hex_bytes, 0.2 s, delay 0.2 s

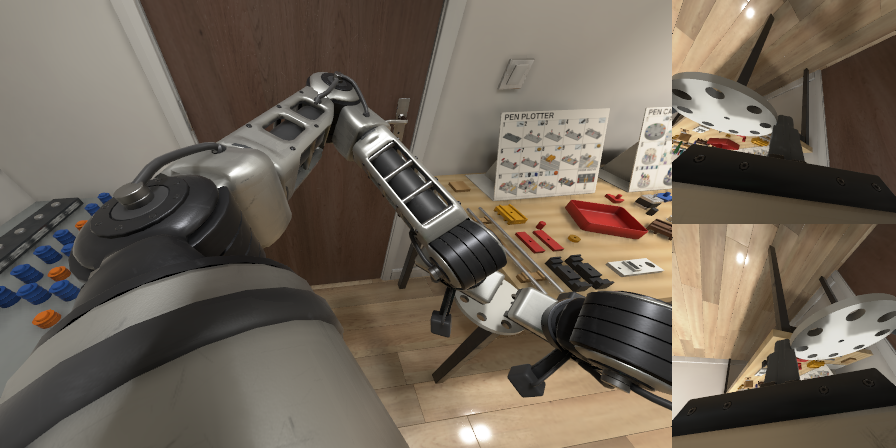R 327 368 161, 38 83 41, -73 0 68, 0. L 222 368 254, 37 83 42, -75 -1 67, 0. Base. Head 58 42. Camera 1272, 0 67 74, 100 0 0

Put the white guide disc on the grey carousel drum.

800800800800800800FEE800800800800800800FEF7948007CF800800
